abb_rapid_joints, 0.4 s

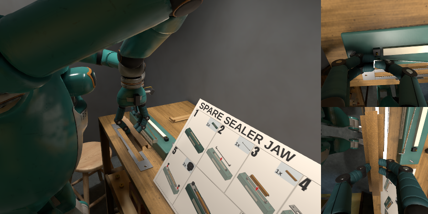R joints 120 46 -105 129 102 -58 88, 290 -60 147, 0 0 -100, 98 18 0, 13, tips 0 -15 145, 12 14 145, -12 14 145. L joints 56 60 -55 121 -107 93 -19, 365 203 51, 0 0 -100, 4 -100 0, 0, tips 0 7 128, 12 -7 130, -12 -7 129. Torso joints 487. Base. Camera 182 -606 486, 31 85 -42, 94 -32 5
T_ROB_R: MoveAbsJ [120.4,46.3,-104.7,129.4,102.1,-58.4,88.2], vmax, fine, tool0;
T_ROB_R: g_MoveTo 12.7;
T_ROB_R: Set_thumb [0.0,-15.4,144.7];
T_ROB_R: Set_index [11.5,14.4,145.3];
T_ROB_R: Set_middle [-11.5,14.4,145.3];
T_ROB_L: MoveAbsJ [56.0,59.6,-54.7,120.9,-106.6,92.8,-18.7], vmax, fine, tool0;
T_ROB_L: g_MoveTo 0.0;
T_ROB_L: Set_thumb [0.0,7.5,128.3];
T_ROB_L: Set_index [11.5,-7.0,129.9];
T_ROB_L: Set_middle [-11.5,-6.8,129.5];
Set_torso [487.2];
Set_base [0.0,0.0,0.0];

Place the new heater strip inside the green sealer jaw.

T_ROB_R: g_MoveTo 0.0;
T_ROB_R: Set_thumb [0.0,20.4,121.2];
T_ROB_R: Set_index [11.5,-10.8,132.9];
T_ROB_R: Set_middle [-11.5,-10.8,133.0];
T_ROB_L: MoveAbsJ [57.1,60.5,-53.5,122.1,-104.5,94.0,-18.2], vmax, fine, tool0;
T_ROB_L: g_MoveTo 0.4;
T_ROB_L: Set_thumb [0.0,-2.0,122.4];
T_ROB_L: Set_index [11.5,2.0,124.9];
T_ROB_L: Set_middle [-11.5,2.2,124.5];
